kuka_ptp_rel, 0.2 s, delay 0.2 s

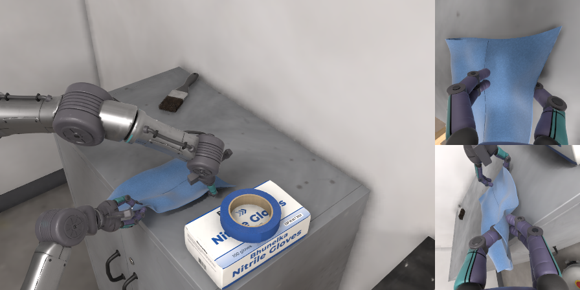R joints 47 6 112 108 21 59 -9, 327 145 57, 49 73 -48, 33 -66 -68, 0, tips 0 -5 98, 8 3 98, -8 6 98. L joints 107 -9 -20 51 -9 -63 137, 439 269 22, -9 49 -87, 64 -64 -43, 39, tips 0 25 96, 8 -25 97, -8 -25 97. Torso joints 338. Camera 533 -398 662, -8 78 -62, 99 10 1

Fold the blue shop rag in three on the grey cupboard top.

R: PTP_REL {A1 -0.01, A2 0.01, A3 0.00, A4 0.05, A5 -0.02, A6 0.03, A7 0.01}
L: PTP_REL {A1 -1.69, A2 0.90, A3 -0.55, A4 -3.68, A5 -0.28, A6 -1.18, A7 -0.22}
L: GRIP(40.2)
